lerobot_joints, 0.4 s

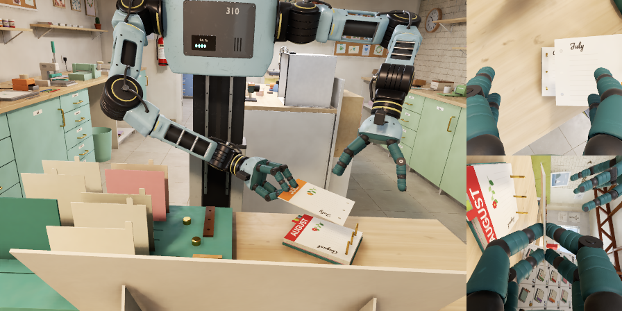R joints 44 5 -118 83 -61 -55 117, 360 189 114, 65 75 -11, 3 11 99, 0, tips 19 -5 130, 19 6 131, -19 6 130, -19 -5 131. L joints 69 92 -93 119 -100 44 -95, 426 348 180, 36 -23 -91, -54 -84 0, 112, tips 18 66 131, 19 -66 131, -19 -66 131, -19 66 131. Torso joints 834. Base. Camera 1062 40 441, -94 2 -33, 0 100 4
{"right_j1.pos": 44.4, "right_j2.pos": 5.2, "right_j3.pos": -117.5, "right_j4.pos": 83.3, "right_j5.pos": -61.2, "right_j6.pos": -54.6, "right_j7.pos": 117.0, "right_grip.pos": 0, "right_thumb_x.pos": 18.7, "right_thumb_y.pos": -5.3, "right_thumb_z.pos": 129.5, "right_index_x.pos": 18.6, "right_index_y.pos": 5.9, "right_index_z.pos": 130.6, "right_middle_x.pos": -18.6, "right_middle_y.pos": 6.2, "right_middle_z.pos": 130.1, "right_ring_x.pos": -18.6, "right_ring_y.pos": -5.1, "right_ring_z.pos": 130.5, "left_j1.pos": 68.8, "left_j2.pos": 92.1, "left_j3.pos": -92.6, "left_j4.pos": 119.4, "left_j5.pos": -99.6, "left_j6.pos": 44.0, "left_j7.pos": -94.6, "left_grip.pos": 100, "left_thumb_x.pos": 18.4, "left_thumb_y.pos": 66.3, "left_thumb_z.pos": 131.4, "left_index_x.pos": 18.6, "left_index_y.pos": -65.7, "left_index_z.pos": 131.1, "left_middle_x.pos": -18.6, "left_middle_y.pos": -65.9, "left_middle_z.pos": 131.0, "left_ring_x.pos": -18.6, "left_ring_y.pos": 66.3, "left_ring_z.pos": 130.9, "t1.pos": 834.4, "forward.pos": 0.0, "left.pos": 0.0, "turn_left.pos": 0.0}

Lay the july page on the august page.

{"right_j1.pos": 40.5, "right_j2.pos": -2.1, "right_j3.pos": -116.7, "right_j4.pos": 69.1, "right_j5.pos": -64.2, "right_j6.pos": -52.5, "right_j7.pos": 123.8, "right_grip.pos": 0, "right_thumb_x.pos": 18.8, "right_thumb_y.pos": 13.7, "right_thumb_z.pos": 118.5, "right_index_x.pos": 18.6, "right_index_y.pos": -26.7, "right_index_z.pos": 106.5, "right_middle_x.pos": -18.6, "right_middle_y.pos": -24.6, "right_middle_z.pos": 107.9, "right_ring_x.pos": -18.6, "right_ring_y.pos": 26.9, "right_ring_z.pos": 107.0, "left_j1.pos": 68.8, "left_j2.pos": 92.1, "left_j3.pos": -92.6, "left_j4.pos": 119.5, "left_j5.pos": -99.6, "left_j6.pos": 44.0, "left_j7.pos": -94.5, "left_grip.pos": 100, "left_thumb_x.pos": 18.4, "left_thumb_y.pos": 65.9, "left_thumb_z.pos": 131.6, "left_index_x.pos": 18.6, "left_index_y.pos": -66.1, "left_index_z.pos": 131.0, "left_middle_x.pos": -18.6, "left_middle_y.pos": -65.8, "left_middle_z.pos": 130.6, "left_ring_x.pos": -18.6, "left_ring_y.pos": 65.9, "left_ring_z.pos": 130.8, "t1.pos": 834.5, "forward.pos": 0.1, "left.pos": -0.2, "turn_left.pos": 0.0}
